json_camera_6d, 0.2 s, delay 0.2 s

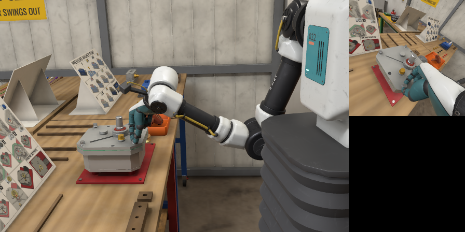R -122 68 1120, -18 96 22, -44 -28 86, 1, tips 14 36 124, 16 59 125, 6 45 63, -10 42 56, -22 42 51. Base. Camera 1442, -4 -94 -32
{"arm": {"position": [-0.122, 0.068, 1.120], "rotation": [-0.882, -0.055, -0.469, -0.438, -0.275, 0.856], "gripper": 0.001, "thumb": [0.014, 0.036, 0.124], "index": [0.016, 0.059, 0.125], "middle": [0.006, 0.045, 0.063], "ring": [-0.010, 0.042, 0.056], "little": [-0.022, 0.042, 0.051]}, "base": [0.000, 0.000, 0.000]}

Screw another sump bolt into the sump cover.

{"arm": {"position": [-0.122, 0.068, 1.118], "rotation": [-0.967, -0.229, -0.109, -0.030, -0.323, 0.946], "gripper": 0.000, "thumb": [0.017, 0.053, 0.118], "index": [0.018, 0.043, 0.119], "middle": [0.006, 0.045, 0.063], "ring": [-0.010, 0.043, 0.056], "little": [-0.022, 0.042, 0.051]}, "base": [0.000, 0.000, 0.000]}
